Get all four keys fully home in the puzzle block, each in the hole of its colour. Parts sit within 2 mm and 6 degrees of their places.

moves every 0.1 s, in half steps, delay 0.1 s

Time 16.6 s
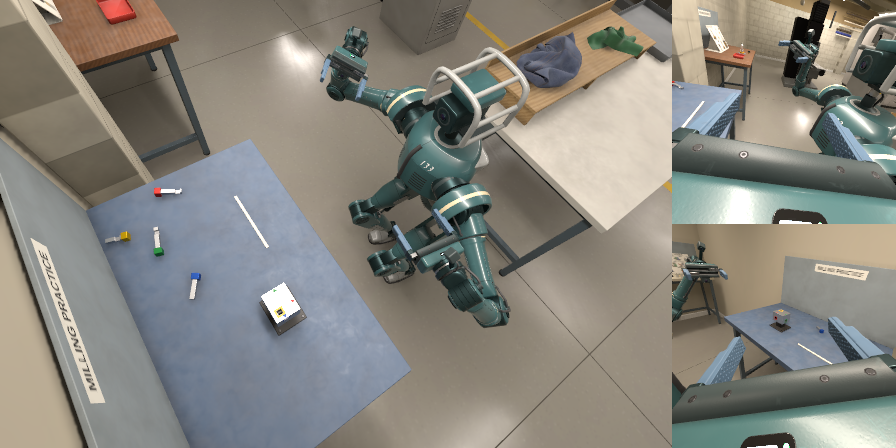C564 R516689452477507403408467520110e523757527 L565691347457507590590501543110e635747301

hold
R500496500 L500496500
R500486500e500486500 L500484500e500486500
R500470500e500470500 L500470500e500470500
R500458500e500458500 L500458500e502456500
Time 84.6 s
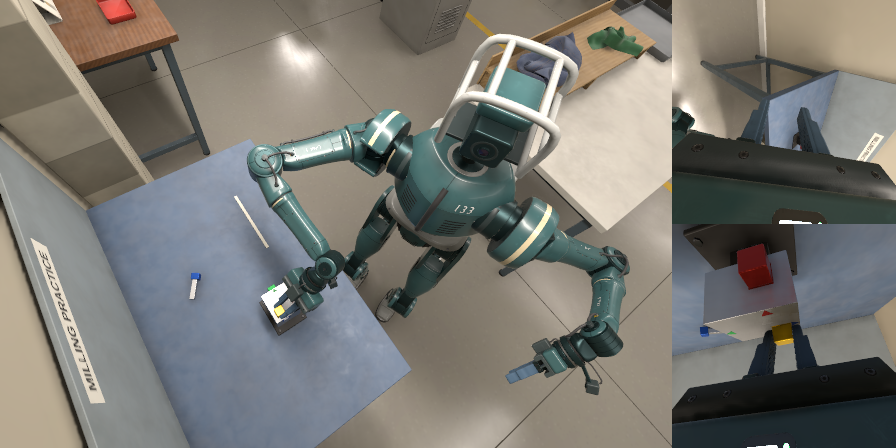C564 R479743297442572462555501417023e468685377 L624722256435568466435427478038e705712328

R500504500500500498515
hold
R500500500500500500500
hold
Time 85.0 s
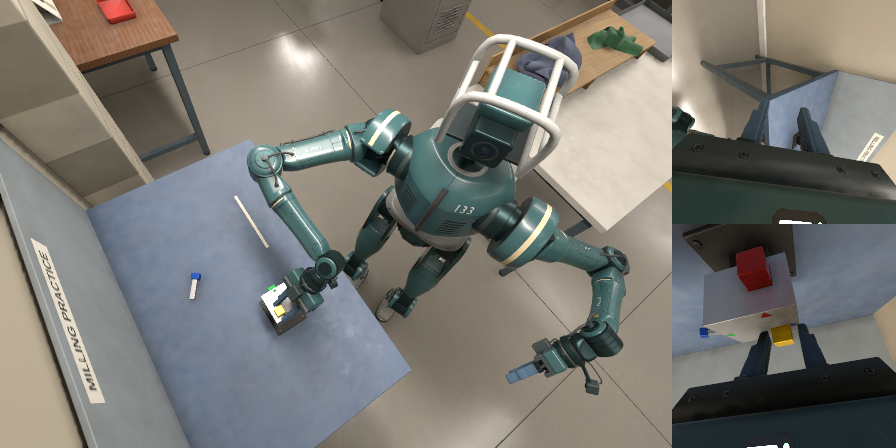C564 R479744297442572462555500417038e468685377 L624722256435568466435427478038e705712328

R502494504
R511484509
R518470518500502498500
R521460530498508496500
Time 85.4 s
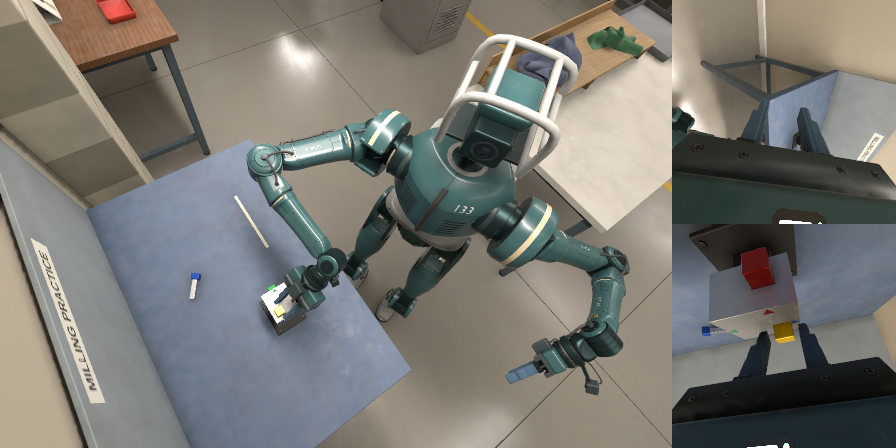C564 R481742299442572462555500417038e468684377 L624722256435568466435427478038e705712328

R506466538495520488500
R480484540490534479500
R458500542485544473508
R448508541485546471500
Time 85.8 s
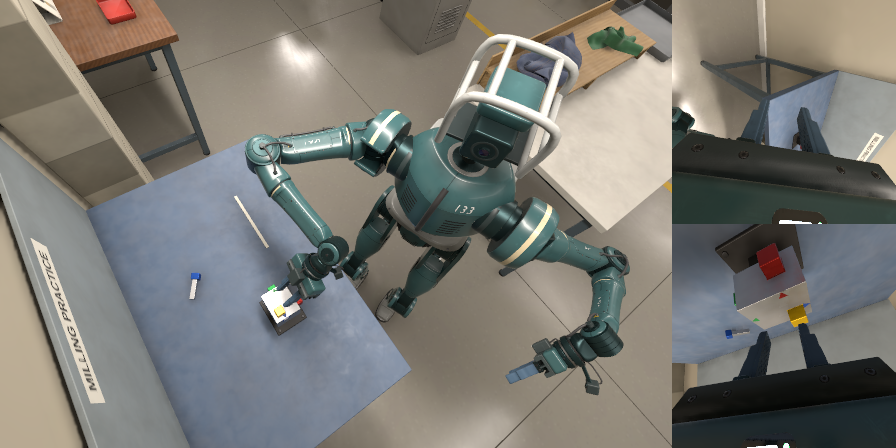C564 R480736307444576468539490408039e467682382 L624722256435568466435427478038e705712328

R442510540485546471500
R436512541485548471500
R432512541485548471500e492504561
R428514541485546471500e496502561
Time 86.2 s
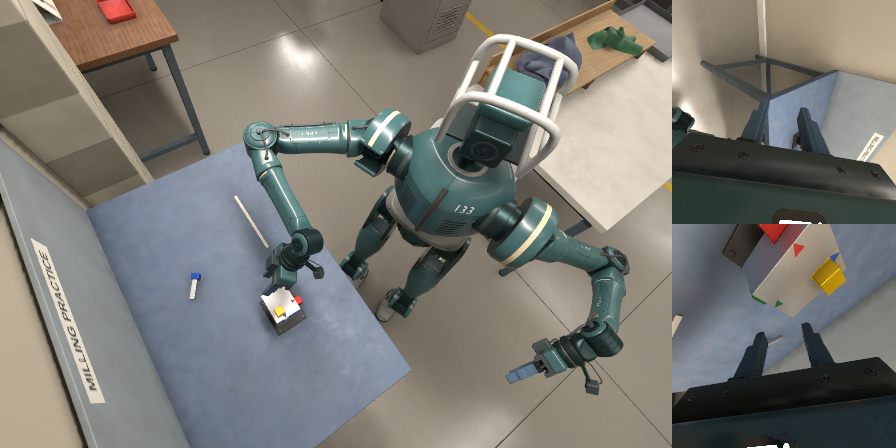C564 R467738315451584477501474403046e464685395 L624722256435568466435427478038e705712328

R424514540485546471500
R423514538487546471500
R423514536487548471500
R425514534485548471500
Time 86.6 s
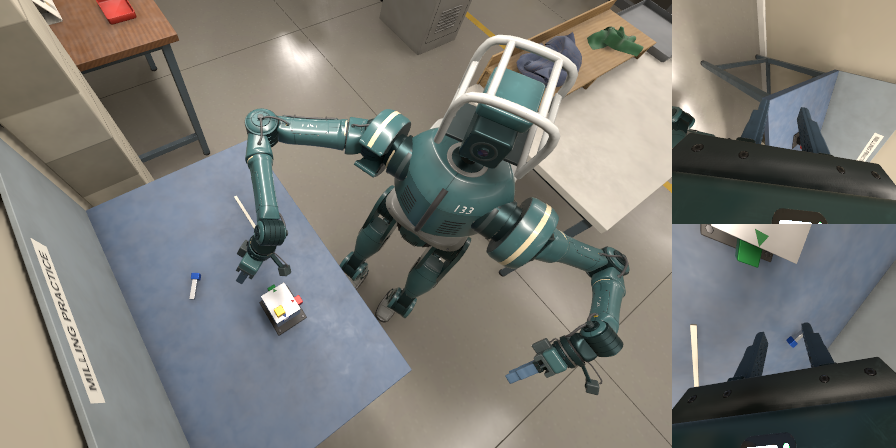C564 R451741324463591483463468413046e464686407 L624722256435568466435427478038e705712327

R427516529485546471500
R428514527487546471500
R430516525487546473500
R434514521485548473500
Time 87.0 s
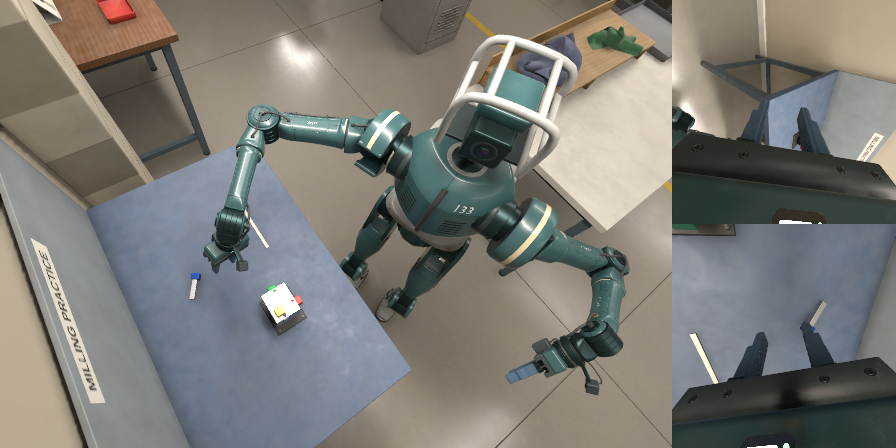C564 R435744330478596483429472435046e465688412 L624722256435568466435427478038e705712327

R435516516485548473500
R441516512487548473500
R446518507487548473500
R452518503485548473500
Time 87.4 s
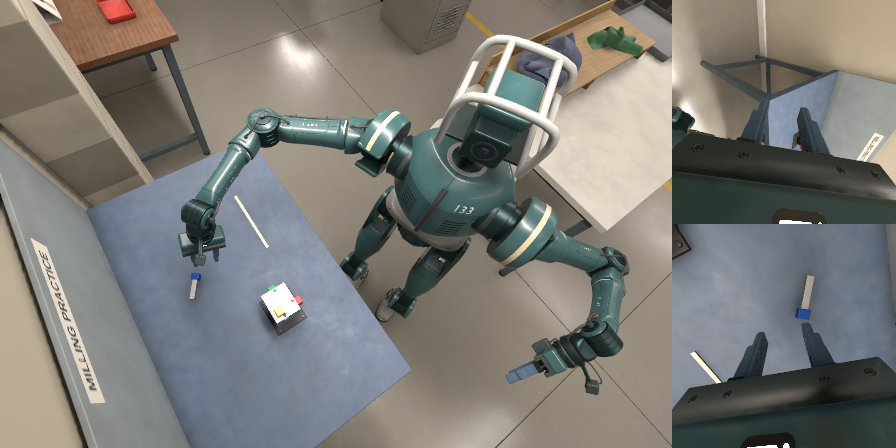C564 R422748334491597479407484468046e465690411 L624722256435568466435427478038e705712327

R458522500488544477500
R462528498490536481500
R469530495493524487500
R479530494495512494500
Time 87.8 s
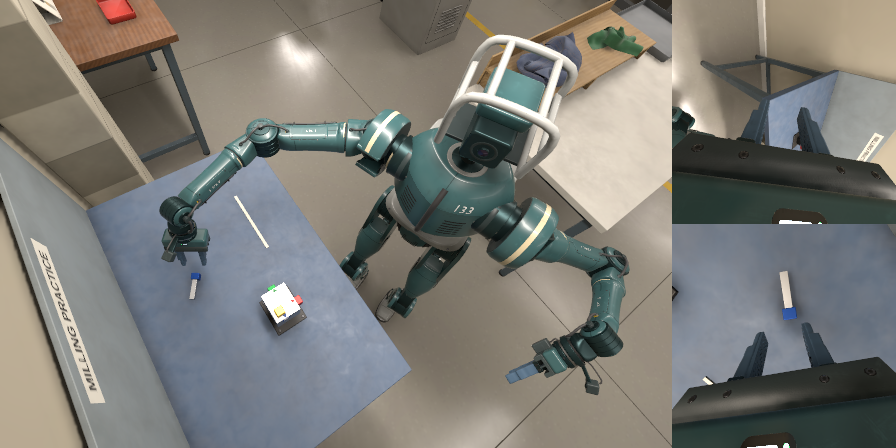C564 R413753334500596472400499498046e464693405 L624722256435568466435427478038e705712327

R489522495
hold
hold
R500500500
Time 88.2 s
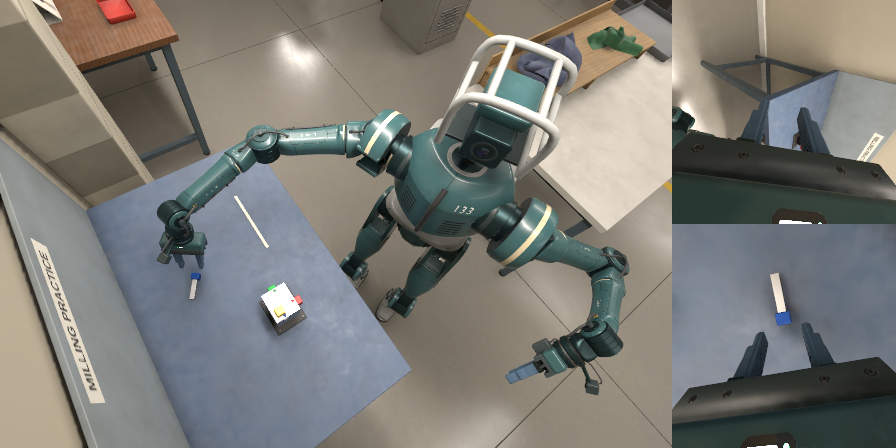C564 R411757333500596470400500501046e465695401 L624722256435568466435427478038e705712327

hold
R500508498500500500494
R502524496500502498500
R501538492498502498500
R501548488
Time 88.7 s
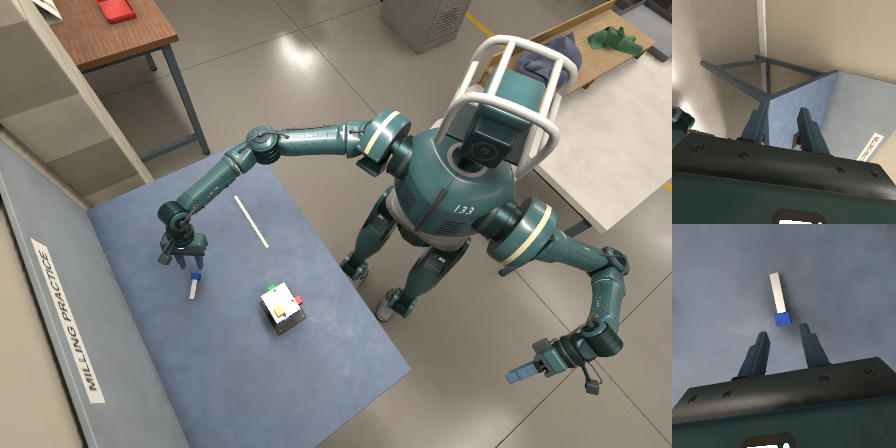C564 R411759333500596470400500501040e465696401 L624722256435568466435427478038e705712327

R501546488
R501540488
R499528490
R501518494
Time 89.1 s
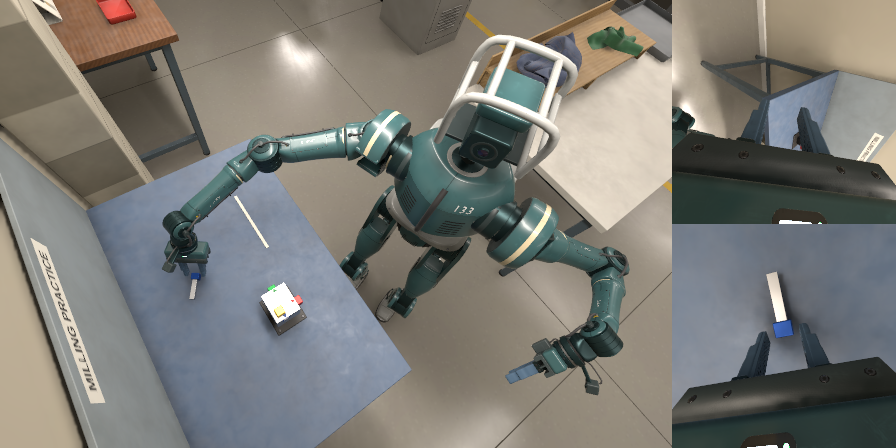C564 R411768330500595470400501502040e466701396 L624722256435568466435427478038e705712327

R500510498
R500504498
hold
hold
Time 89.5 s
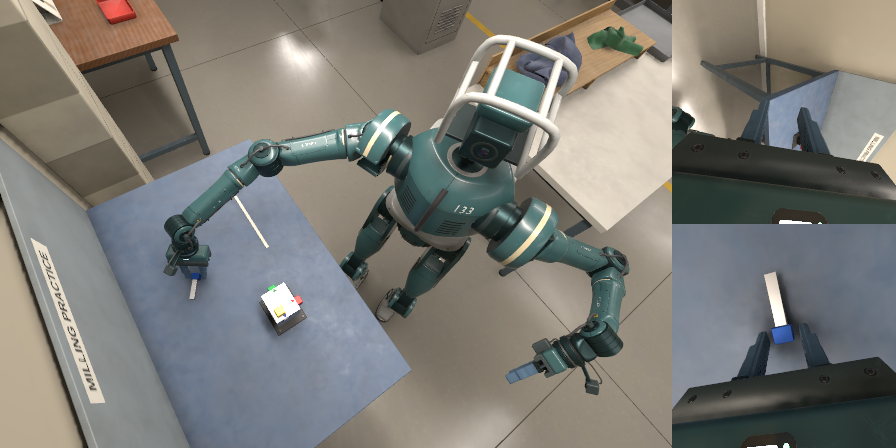C564 R411771330500595470400501502040e466702394 L624722256435568466435427478038e705712327

R500498500500500500460
hold
hold
hold
hold
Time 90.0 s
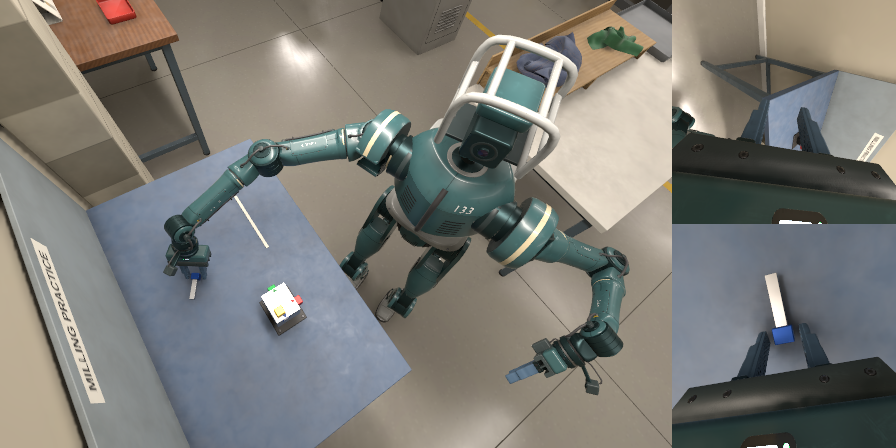C564 R411771329500595470400501502040e466702394 L624722256435568466435427478038e705712327

hold
hold
hold
hold
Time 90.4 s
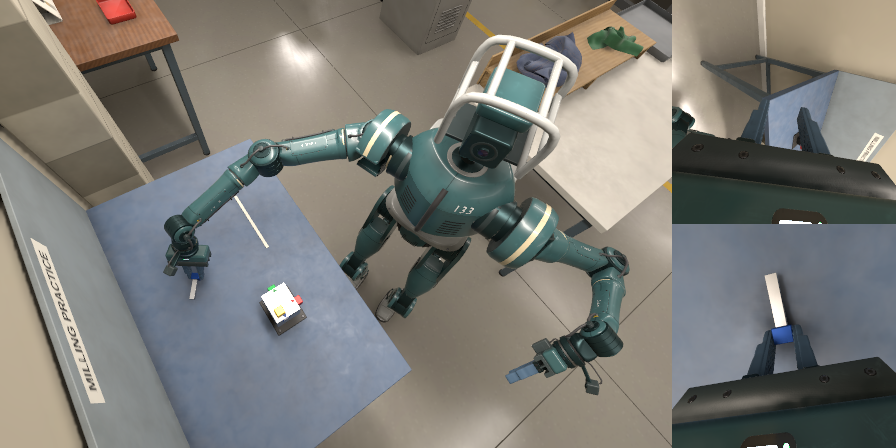C564 R411771329500595470400501502023e466702394 L624722256435568466435427478038e705712327

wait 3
R500486500
R504466498500502500500
R515442492502508496500
R533426489505518489500e489456515
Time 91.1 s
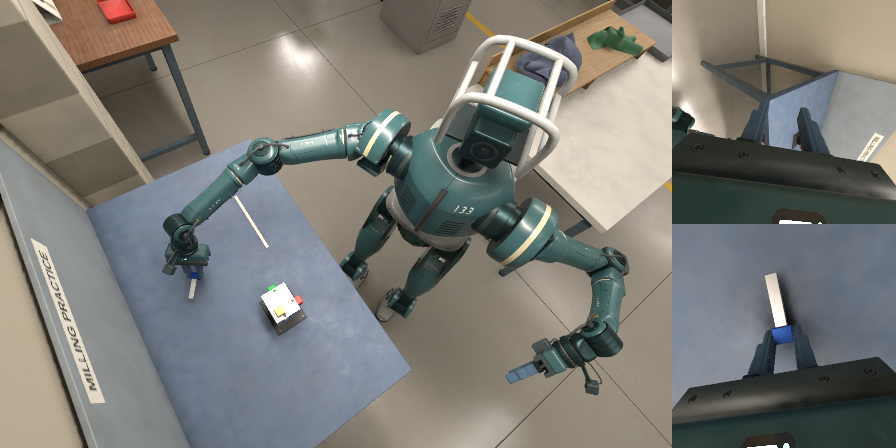C564 R412768329500595470400501502023e466700396 L624722256435568466435427478038e705712327

R552416481510532483500e493452511
R568414477516544478500
R580412472518552478500
R585412467520554480500
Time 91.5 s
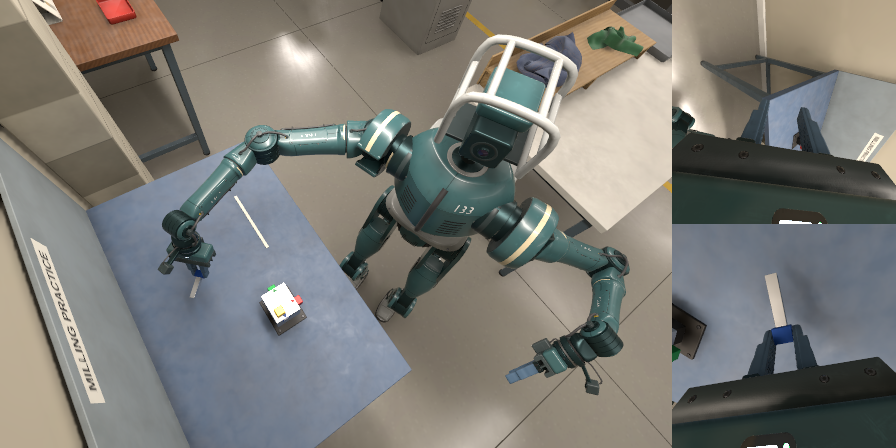C564 R422751325505597476404511524023e464692398 L624722256435568466435427478038e705712327

R587418461522554484500
R592422455523554486500
R592430453523554490500
R593436449523556494500
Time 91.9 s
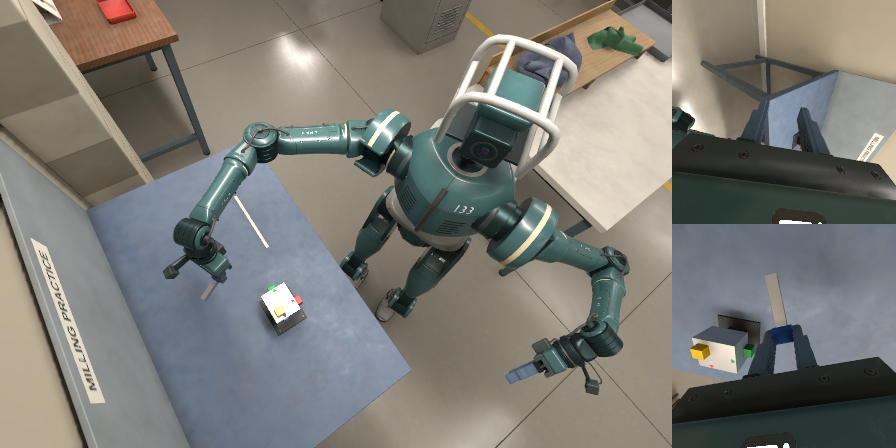C564 R440733317509599488423515561023e465684393 L624722256435568466435427478038e705712327

R591448447522558498500
R591458443522558502500
R587472443521556506500
R585482443521556508500
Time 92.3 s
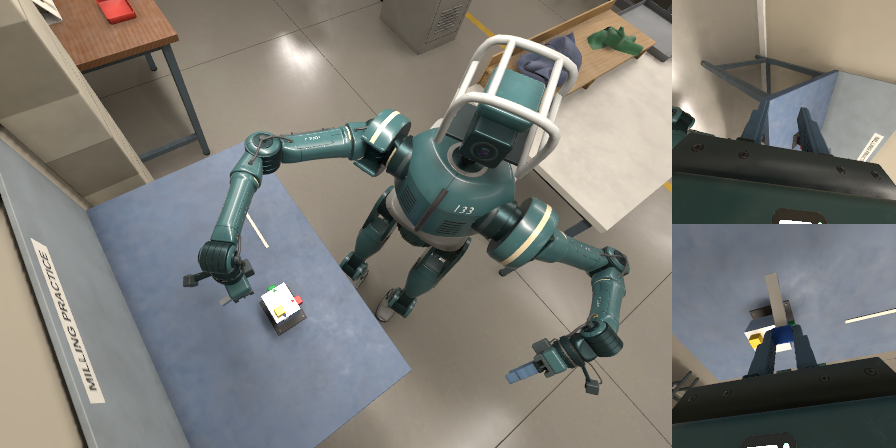C564 R459722306509600500455504589023e468677378 L624722256435568466435427478038e705712327

R581494444519556510500
R575504444518556514500
R569514447514556519500
R563522447512556521500
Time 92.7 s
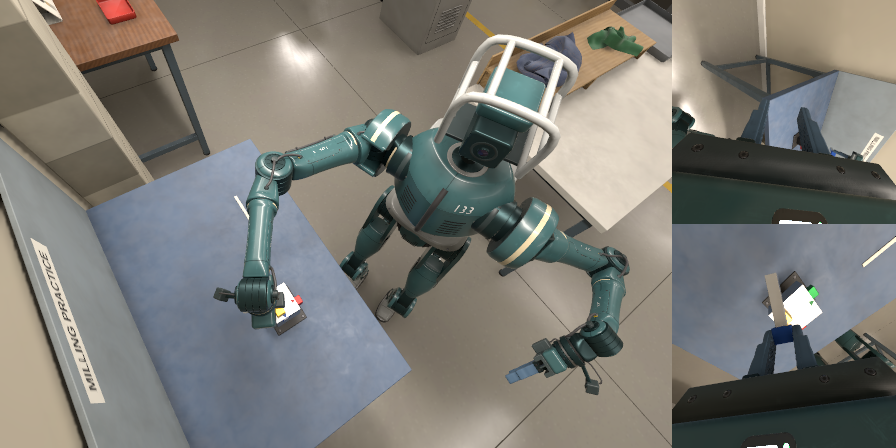C564 R477720294504599513494488599023e477674361 L624722256435568466435427478038e705712327

R558530452512554521500
R550536457510554523500
R542540460507554527500
R535542464505552530500
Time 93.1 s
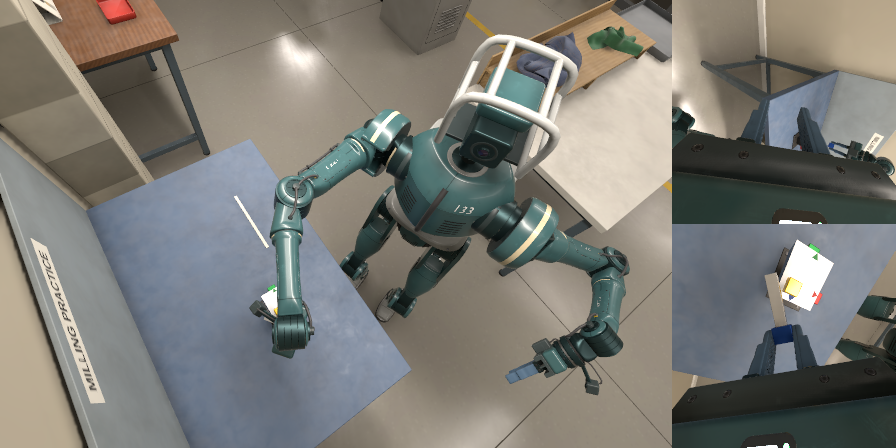C564 R489726283495597522536481591023e490675346 L624722256435568466435427478038e705712327

R527544469503550530500
R518542476499548530500
R512540483499544528500
R507536489498536524500
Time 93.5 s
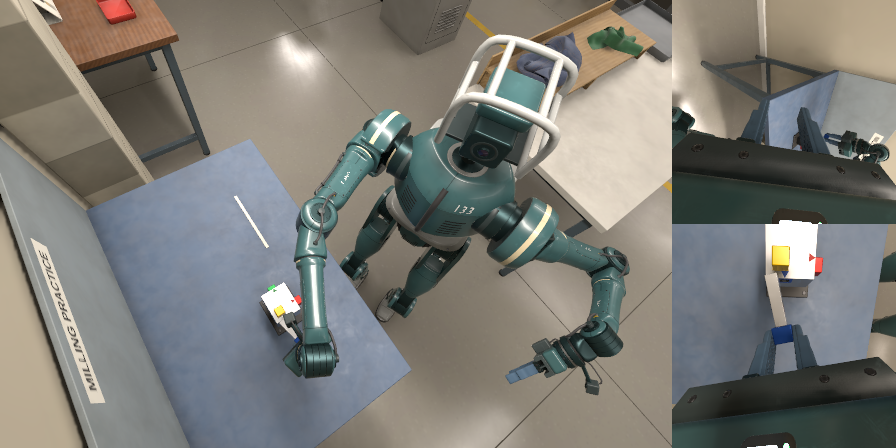C564 R495735277484594529570490570023e503680336 L624722256435568466435427478038e705712327

R504532500497520514500
R499524508499510506500
R495512509
hold
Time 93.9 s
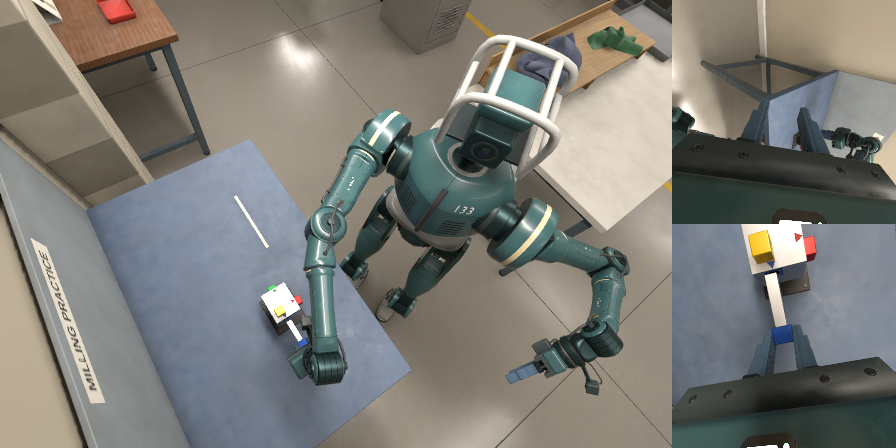C564 R496742276478592532583500556023e507684333 L624722256435568466435427478038e705712327

R500500500
hold
R500502500
R500510502
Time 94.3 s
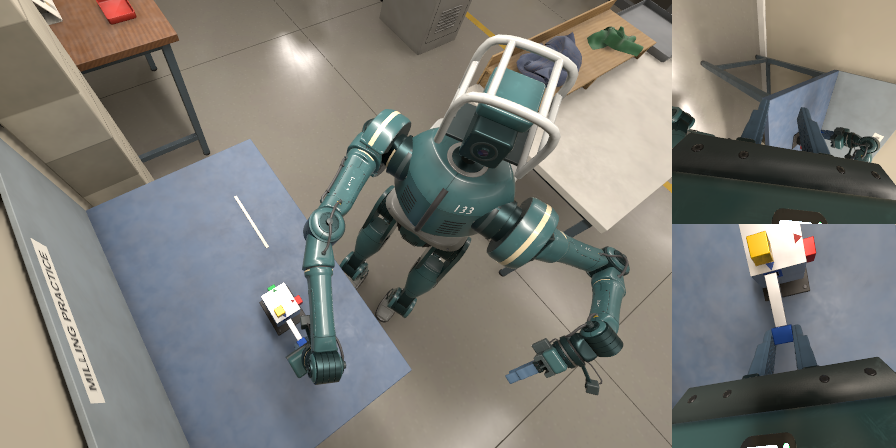C564 R496742277478592532583500556023e506684334 L624722256435568466435427478038e705712328

R498518502
R496522504
R496522504
R496524504
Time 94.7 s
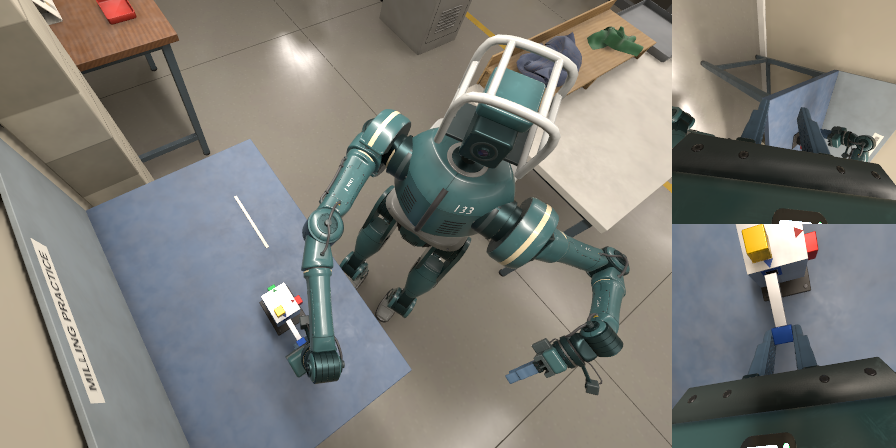C564 R495746277478592532583500556023e506686334 L624722256435568466435427478038e705712328

R498522504
R496512504
R497504506
R495500507
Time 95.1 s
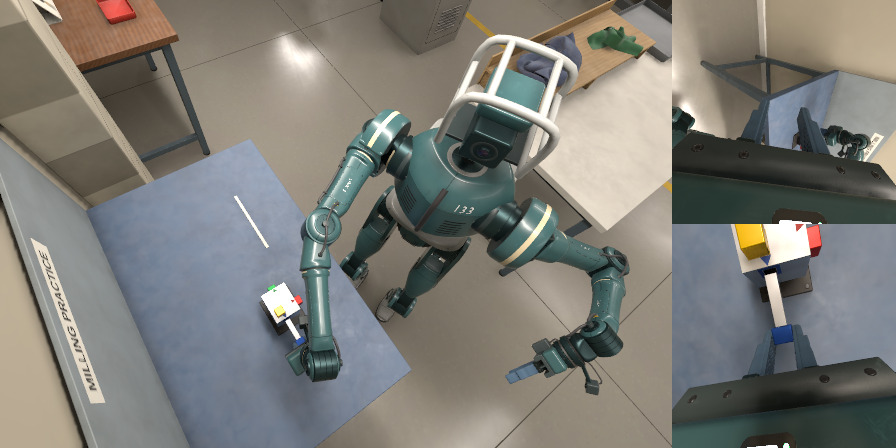C564 R494750278478592532583500556023e505688335 L624722256435568466435427478038e705712328

R497498506
R497498506
R496498504
R496500504500500500500
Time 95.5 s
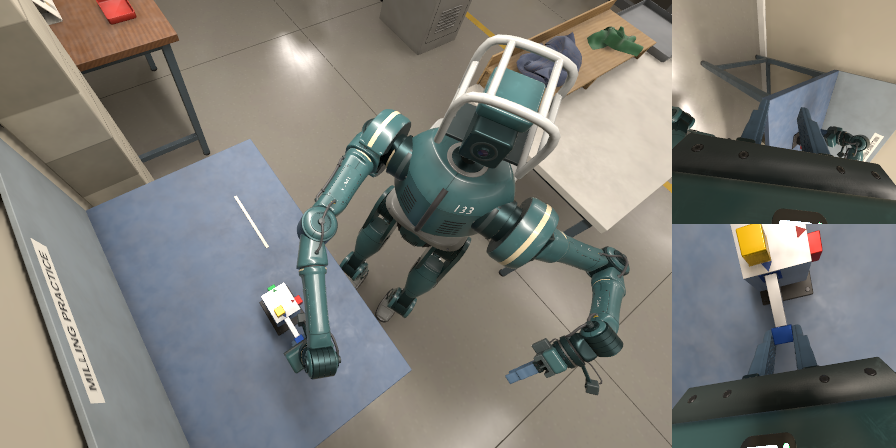C564 R494750279478592532583500556023e502687336 L624722256435568466435427478038e705712328

R496500504
hold
hold
hold
R495498509
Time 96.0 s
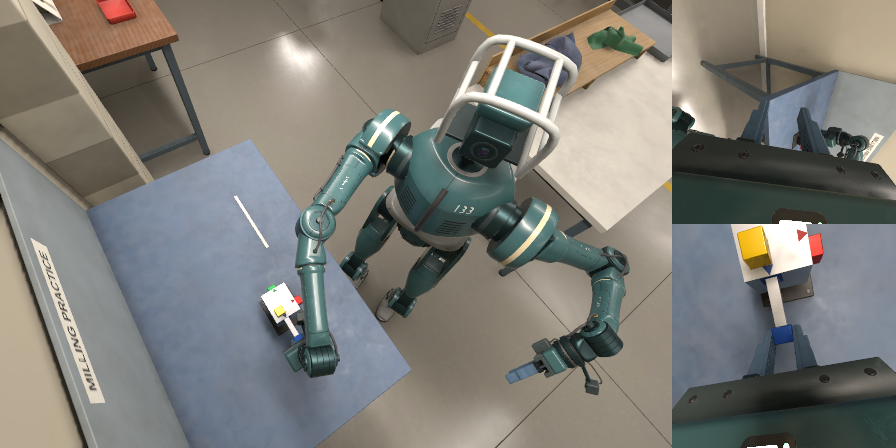C564 R493750280478592532583500556023e501687336 L624722256435568466435427478038e705712327

R490500517
R482500526e466486521
R479500530
R479500532
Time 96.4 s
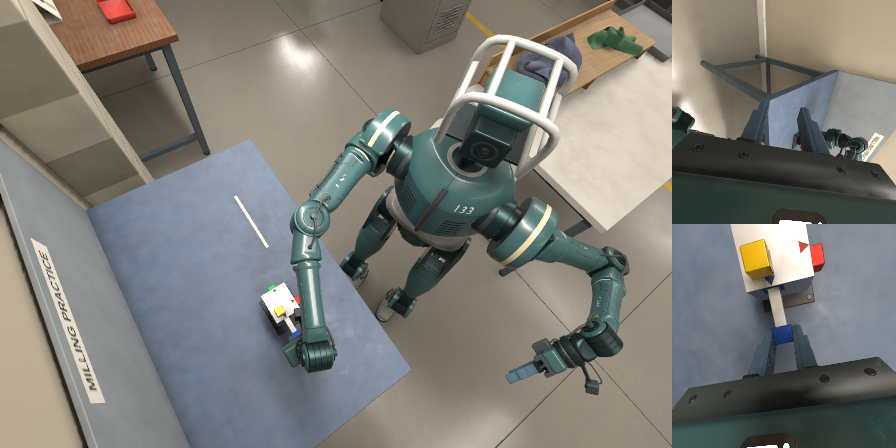C564 R491750283478592531583500556023e497686339 L624722256435568466435427478038e705712327

R479500530
R482498526
R488498519
R491500513
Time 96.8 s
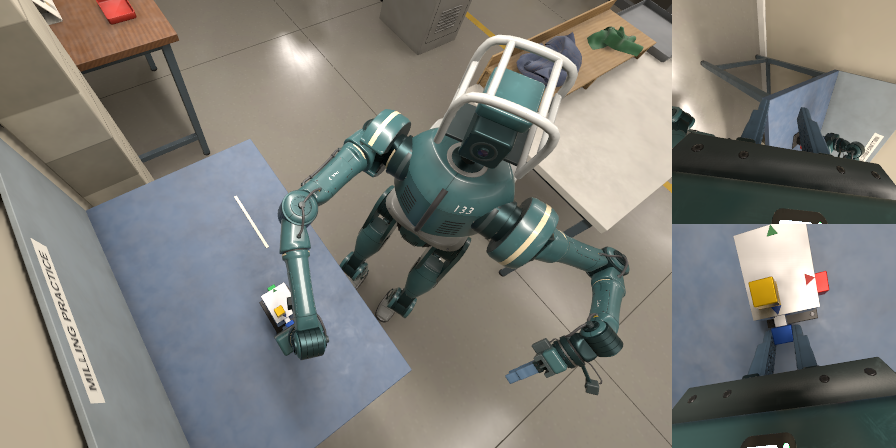C564 R487750289478592531583500556023e490684345 L624722256435568466435427478038e705712327

R493500511
R495500507
hold
R498500502
